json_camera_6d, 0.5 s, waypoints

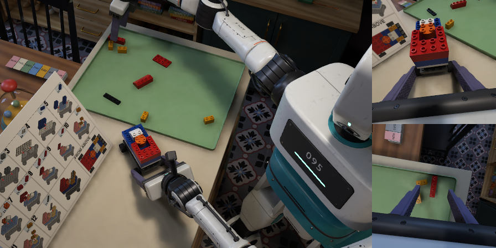R -243 -339 1522, -25 51 82, 32 -76 57, 72. L -107 128 1248, -43 -17 89, 86 -39 34, 89. Base. Camera 1110, 5 -58 -81
{"right": {"position": [-0.243, -0.339, 1.522], "rotation": [-0.915, -0.402, -0.031, 0.316, -0.762, 0.565], "gripper": 0.072}, "left": {"position": [-0.107, 0.128, 1.248], "rotation": [-0.287, -0.907, -0.310, 0.858, -0.387, 0.338], "gripper": 0.089}, "base": [0.000, 0.000, 0.000]}

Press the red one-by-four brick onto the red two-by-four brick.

{"right": {"position": [-0.243, -0.340, 1.523], "rotation": [-0.915, -0.402, -0.027, 0.317, -0.759, 0.568], "gripper": 0.028}, "left": {"position": [-0.107, 0.127, 1.248], "rotation": [-0.288, -0.906, -0.309, 0.856, -0.388, 0.341], "gripper": 0.080}, "base": [-0.001, 0.000, 0.000]}
